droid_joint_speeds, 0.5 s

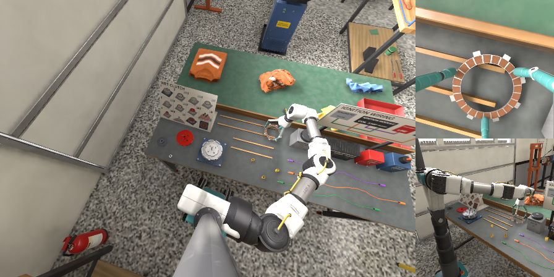R joints 75 31 -92 44 -87 74 -68, 681 -228 32, -2 10 -99, -16 -98 -9, 115, tips 0 -63 199, 55 33 199, -56 33 199. Torso joints 475. Base. Camera 32 15 1115, 34 16 -93, 41 -91 -1

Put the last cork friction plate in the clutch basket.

[0.12, 0.13, -0.05, 0.80, -0.13, 0.05, 0.56, 0.42, 0.000, -0.004, 0.000, 0.004, 0.002, 0.002, -0.004, 0.000, 0.000, 0.000, 0.000, 0.000, 0.000]
